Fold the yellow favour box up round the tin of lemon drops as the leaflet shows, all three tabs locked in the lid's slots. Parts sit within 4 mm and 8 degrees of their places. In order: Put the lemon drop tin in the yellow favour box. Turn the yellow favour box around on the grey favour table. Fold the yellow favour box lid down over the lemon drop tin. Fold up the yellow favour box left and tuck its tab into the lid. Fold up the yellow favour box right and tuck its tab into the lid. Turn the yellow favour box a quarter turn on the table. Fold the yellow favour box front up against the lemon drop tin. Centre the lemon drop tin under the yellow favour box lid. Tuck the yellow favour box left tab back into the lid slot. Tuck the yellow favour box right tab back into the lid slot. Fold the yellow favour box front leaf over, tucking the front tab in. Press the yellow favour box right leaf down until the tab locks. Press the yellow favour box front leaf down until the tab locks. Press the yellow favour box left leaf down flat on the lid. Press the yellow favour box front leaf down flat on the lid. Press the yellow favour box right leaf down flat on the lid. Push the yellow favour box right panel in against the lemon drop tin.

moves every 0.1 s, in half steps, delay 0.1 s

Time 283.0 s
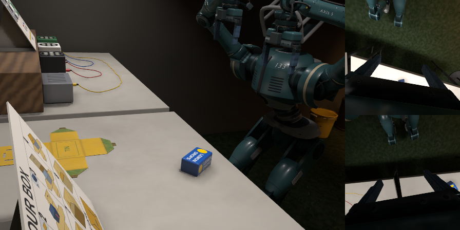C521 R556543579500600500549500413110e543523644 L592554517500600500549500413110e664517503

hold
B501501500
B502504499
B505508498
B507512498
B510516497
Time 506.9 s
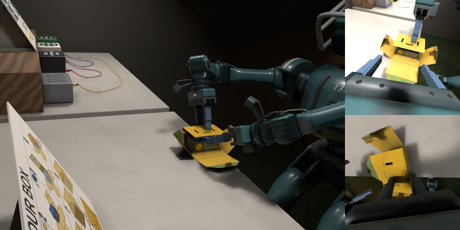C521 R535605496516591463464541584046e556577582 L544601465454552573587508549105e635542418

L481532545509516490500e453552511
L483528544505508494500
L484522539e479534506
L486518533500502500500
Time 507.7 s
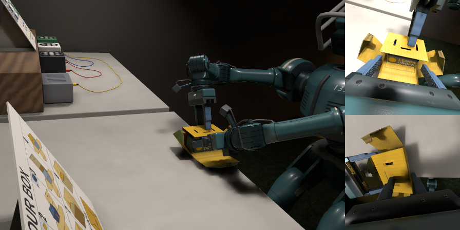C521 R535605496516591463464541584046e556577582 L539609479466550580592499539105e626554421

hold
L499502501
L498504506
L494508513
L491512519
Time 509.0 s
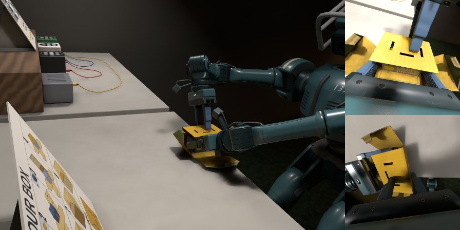C521 R535605496516591463464541584046e556577582 L535615488466550580592499539105e620558425

L500500500500500500496
hold
hold
L500500500500500500496
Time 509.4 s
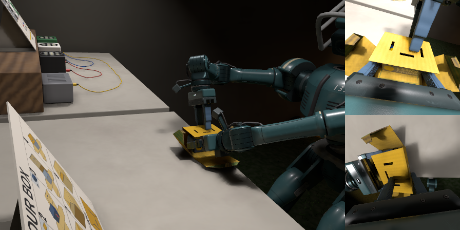C521 R535605496516591463464541584046e556577582 L535615488466550580592499539101e620559425

hold
L500500500500500500496
hold
L500500500500498500496
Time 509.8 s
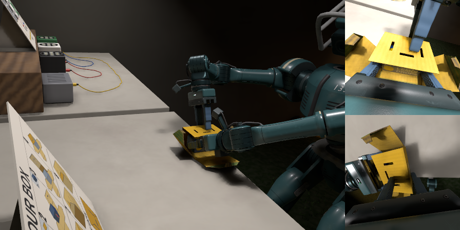C521 R535605496516591463464541584046e556577582 L535615488466550580592499539095e620559425

hold
L500500500500500500500
hold
hold
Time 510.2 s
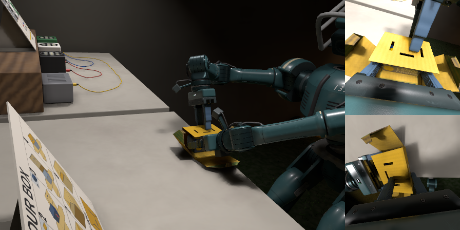C521 R535605496516591463464541584046e556577582 L535615488466550580592499540095e620558425

hold
L500498500
L501496499
L501494496
L501494493
L502496491
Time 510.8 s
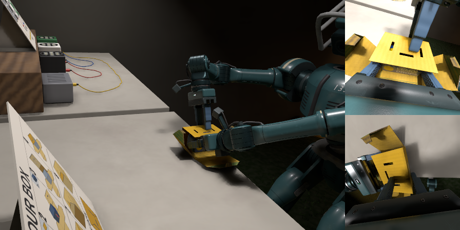C521 R535605496516591463464541584046e556577582 L535614487466550580592499539095e621558425

L505498488
L506498487
L505498488
L504500490
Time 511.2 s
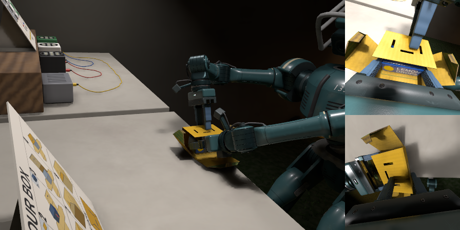C521 R535605496516591463464541584046e556577582 L536614485466550580592499540095e622558424

L502502494
L503504497
L503504500
L500504500
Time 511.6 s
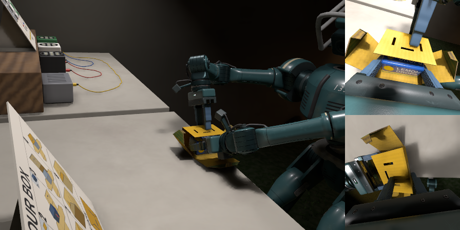C521 R535605496516591463464541584046e556577582 L537615484466550580592499540095e622558423

hold
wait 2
R501500499
hold
R501498496
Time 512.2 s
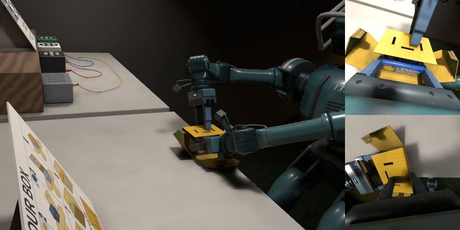C521 R535605496516591463464541584046e556577582 L537615484466550580592499540095e622559423

R501498493
R504498490
R503500487
R503500487
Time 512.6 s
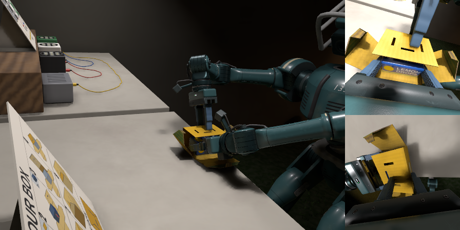C521 R536605494516591463464541584046e556577581 L537615484466550580592499540095e622559423

R505500488
R504500490
R504500493
R501500496
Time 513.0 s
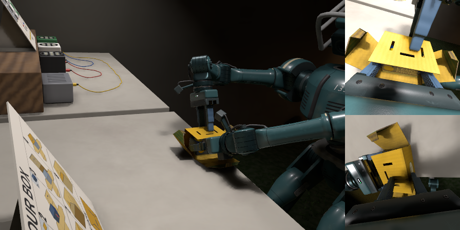C521 R536605492516591463464540584046e556577578 L537615484466550580592499540095e622559423

R500498497
hold
hold
hold
